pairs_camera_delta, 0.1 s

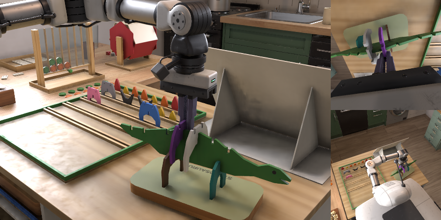R 47 28 815, -1 93 37, -85 -20 48, 5. Base. Camera 487, 0 -93 -37

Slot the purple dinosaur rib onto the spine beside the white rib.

position x=+0 y=+3 z=+1 grip=-5 | base forward=+0 left=+0 turn_left=+0.0
